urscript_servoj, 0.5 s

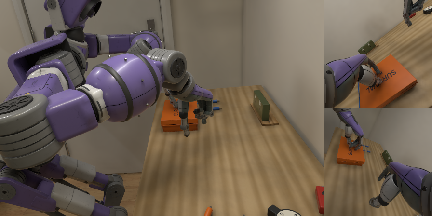R joints 135 97 -95 130 94 -58 -2, 409 -300 104, 0 0 -100, 82 57 0, 39, tips 15 9 124, 15 84 126, 6 43 74, -10 41 66. L joints 116 21 -87 130 47 -93 86, 416 -55 62, 1 0 -100, -94 34 -1, 4, tips 16 -44 124, 21 -76 126, 4 -50 125, -13 -51 122. Torso joints 309. Base. Camera 230 -919 451, 14 90 -41, 97 -20 -11
servoj([2.3569, 1.6946, -1.6606, 2.2729, 1.6380, -1.0156, -0.0352]) # right
rq_move(151) # right
set_thumb([0.015, 0.009, 0.124]) # right
set_index([0.015, 0.084, 0.126]) # right
set_middle([0.006, 0.043, 0.074]) # right
set_ring([-0.010, 0.041, 0.066]) # right
servoj([2.0237, 0.3655, -1.5173, 2.2657, 0.8173, -1.6229, 1.4986]) # left
rq_move(245) # left
set_thumb([0.016, -0.044, 0.124]) # left
set_index([0.021, -0.076, 0.126]) # left
set_middle([0.004, -0.050, 0.125]) # left
set_ring([-0.013, -0.051, 0.122]) # left
set_torso([0.309])
set_base([0.000, 0.000, 0.0000])

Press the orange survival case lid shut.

servoj([2.3557, 1.6902, -1.6618, 2.2672, 1.6389, -1.0145, -0.0370]) # right
set_index([0.015, 0.083, 0.126]) # right
set_middle([0.006, 0.044, 0.074]) # right
servoj([2.0190, 0.3668, -1.5532, 2.2554, 0.7997, -1.5981, 1.5062]) # left
rq_move(252) # left
set_thumb([0.015, -0.043, 0.125]) # left
set_index([0.021, -0.068, 0.125]) # left
